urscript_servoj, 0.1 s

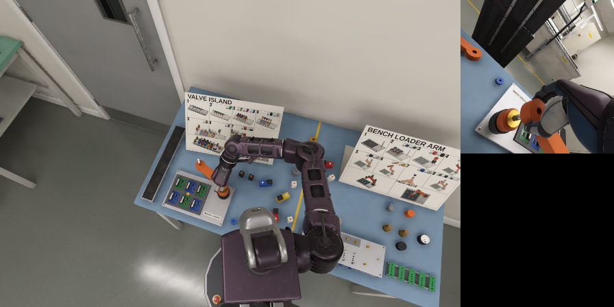R joints 72 13 -97 86 112 -66 -93, 370 95 980, 5 15 -99, -90 44 2, 35, tips 12 15 104, 21 62 105, 4 63 105, -8 36 47, -18 35 43. Torso joints 801. Base. Camera 7 44 2076, 41 1 -91, -5 -100 -3
servoj([1.2649, 0.2215, -1.6894, 1.4953, 1.9616, -1.1554, -1.6264])
rq_move(143)
set_thumb([0.012, 0.015, 0.104])
set_index([0.021, 0.062, 0.105])
set_middle([0.004, 0.063, 0.105])
set_ring([-0.008, 0.036, 0.047])
set_little([-0.018, 0.035, 0.043])
set_torso([0.801])
set_base([0.000, 0.000, 0.0000])

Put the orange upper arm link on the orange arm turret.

servoj([1.2172, 0.2094, -1.7001, 1.4466, 1.9356, -1.1420, -1.6694])
rq_move(190)
set_thumb([0.016, 0.052, 0.090])
set_index([0.018, 0.043, 0.100])
set_middle([0.005, 0.044, 0.098])
set_little([-0.018, 0.034, 0.044])
